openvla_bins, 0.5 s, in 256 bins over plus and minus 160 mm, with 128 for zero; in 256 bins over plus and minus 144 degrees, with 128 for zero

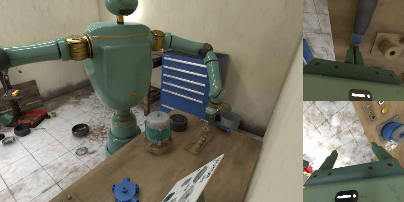R -509 184 557, -2 88 47, 58 39 -72, 104. L 372 139 1114, -2 88 47, -73 31 -61, 5. Base. Camera 676, 1 -88 -47

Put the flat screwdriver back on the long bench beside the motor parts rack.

128 128 128 128 128 128 240 128 133 131 128 128 128 0 128 128 128
